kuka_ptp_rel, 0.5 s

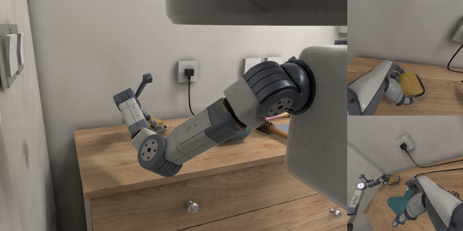R joints 21 23 -3 109 -100 74 -137, 440 -45 976, -23 92 -31, 97 20 -12, 96, tips 15 -12 123, 21 106 124, 4 106 125, -13 107 122, -28 104 102. L joints 34 39 -8 77 65 -59 28, 591 264 898, 22 -67 -71, -95 -31 -1, 44, tips 15 -7 125, 15 -86 125, 6 -45 62, -10 -43 56, -22 -42 50. Torso joints 520. Camera -370 541 1234, 89 -35 -30, -36 -93 0

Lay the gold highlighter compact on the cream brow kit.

R: PTP_REL {A1 0.07, A2 -0.03, A3 -0.06, A4 -0.10, A5 -0.04, A6 -0.01, A7 -0.01}
L: PTP_REL {A1 -0.90, A2 -0.65, A3 0.28, A4 -1.29, A5 0.69, A6 1.45, A7 -1.85}
L: GRIP(28.6)
